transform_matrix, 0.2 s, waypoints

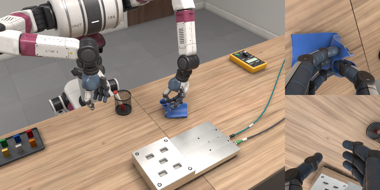R 509 -149 207, 0 1 -100, -57 82 0, 39, tips 0 -29 145, 23 28 147, 0 28 147, -23 27 147. L 530 211 61, -13 -22 -97, -49 -83 26, 3, tips 0 11 144, 23 1 144, 0 -11 147, -23 2 145. Camera 1339 -414 920, -68 39 -62, 51 86 -1
right matrix: -0.819 -0.573 0.002 0.509 -0.573 0.819 0.005 -0.149 -0.004 0.004 -1.000 0.207; gripper: 0.039; thumb: 0.000 -0.029 0.145; index: 0.023 0.028 0.147; middle: 0.000 0.028 0.147; ring: -0.023 0.027 0.147
left matrix: 0.860 -0.493 -0.134 0.530 -0.511 -0.830 -0.224 0.211 -0.001 0.261 -0.965 0.061; gripper: 0.003; thumb: 0.000 0.011 0.144; index: 0.023 0.001 0.144; middle: 0.000 -0.011 0.147; ring: -0.023 0.002 0.145

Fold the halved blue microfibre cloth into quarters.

right matrix: -0.819 -0.573 0.001 0.510 -0.573 0.819 0.005 -0.149 -0.004 0.004 -1.000 0.207; thumb: 0.000 -0.028 0.145
left matrix: 0.860 -0.488 -0.151 0.534 -0.511 -0.822 -0.253 0.217 -0.001 0.295 -0.956 0.058; gripper: 0.000; thumb: 0.000 -0.004 0.137; index: 0.023 0.003 0.143; middle: 0.000 -0.001 0.144; ring: -0.023 0.005 0.143
